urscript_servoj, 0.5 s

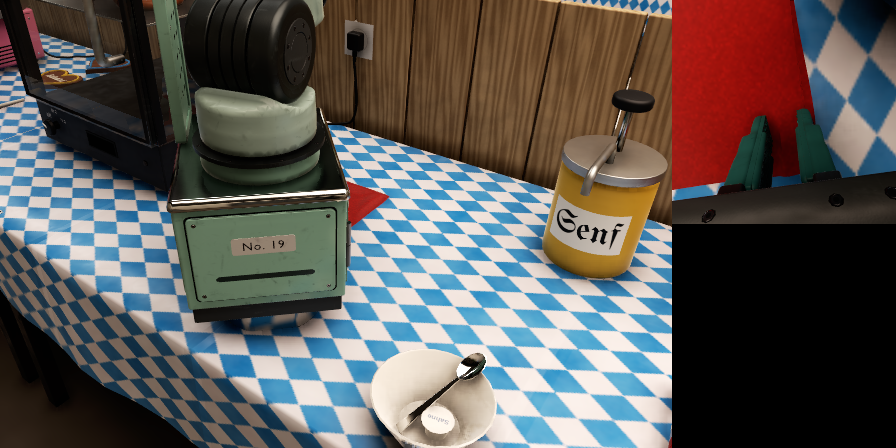R joints -60 68 39 134 -91 50 43, 9 226 18, 22 -22 -95, -71 -71 0, 25. Camera -2 -694 573, 12 82 -55, 99 -14 0
servoj([-1.0428, 1.1815, 0.6824, 2.3341, -1.5881, 0.8723, 0.7574])
rq_move(188)

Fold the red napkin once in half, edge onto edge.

servoj([-1.0452, 1.1841, 0.6793, 2.3319, -1.5888, 0.8745, 0.7587])
rq_move(204)
